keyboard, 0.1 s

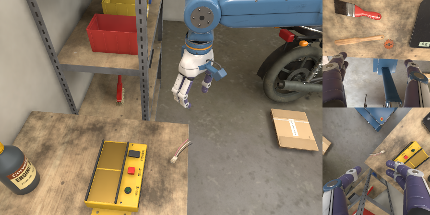R 96 454 443, 5 100 -2, -77 2 -64, 56, tips 0 -43 146, 12 30 147, -12 30 147. L -45 540 -229, 0 100 0, 9 0 100, 126, tips 0 75 145, 12 -74 147, -12 -74 147. Camera 761, 2 75 66, 100 -2 0

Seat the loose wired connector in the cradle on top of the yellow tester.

R> a2 f14 s2 e4 j1 x13 thumb 0 5 0 index 0 -3 0 middle 0 -3 0
